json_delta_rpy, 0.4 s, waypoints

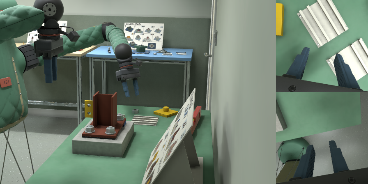R 658 -520 335, 0 0 -100, 14 -99 0, 28. L 693 197 115, 30 -22 -93, -59 -81 0, 47. Camera 1267 -1611 602, -28 93 -24, 96 29 2

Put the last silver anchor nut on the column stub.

{"right": {"position": {"x": -0.2, "y": 0.0, "z": -0.1}, "rotation": {"roll": -0.1, "pitch": 0.0, "yaw": 0.0}}, "left": {"position": {"x": -3.4, "y": 54.5, "z": -44.1}, "rotation": {"roll": 0.2, "pitch": 0.0, "yaw": 5.1}}}
